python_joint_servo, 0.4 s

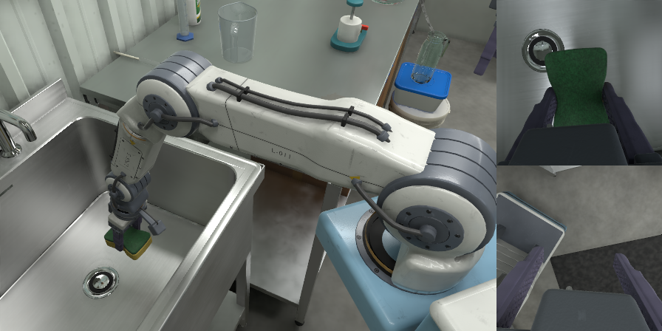R joints 8 8 125 0 47 -35, 596 -231 1157, 0 0 -100, 46 -89 0, 80. L joints 42 83 73 0 10 -1, 687 549 776, 19 17 -97, 67 -75 0, 49. Torso joints 855. Camera 93 471 1571, 65 -24 -72, -33 -94 2
right.servo_j([0.142, 0.147, 2.182, -0.002, 0.812, -0.617])
right.gripper.move(0.080)
left.servo_j([0.730, 1.442, 1.271, 0.009, 0.170, -0.010])
left.gripper.move(0.049)
torso.move(0.855)

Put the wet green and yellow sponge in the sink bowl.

left.servo_j([0.729, 1.812, 0.831, 0.005, 0.235, -0.006])
left.gripper.move(0.048)
